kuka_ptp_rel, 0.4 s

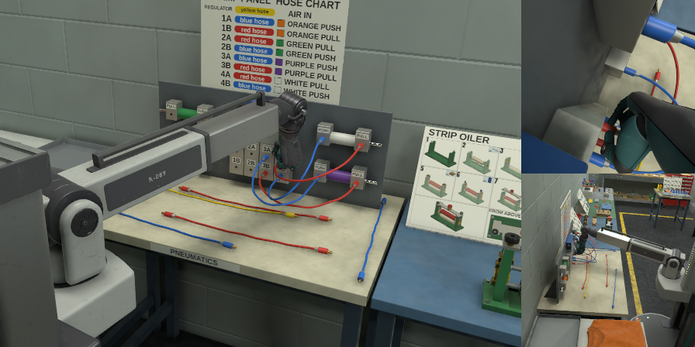R joints 10 96 239 13 -84 86, 825 -58 121, 25 73 -63, 7 -67 -74, 0, tips 14 38 104, 19 60 103, 7 32 70, -8 28 65, -17 31 57. Torso joints 574. Base. Camera -560 -793 719, 80 46 -38, 51 -86 4

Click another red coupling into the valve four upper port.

PTP_REL {A1 0.44, A2 -0.05, A3 -9.7, A4 0.11, A5 -0.02, A6 -0.45}
SET_base({forward 0.3, left 0.0, turn_left 0.02})
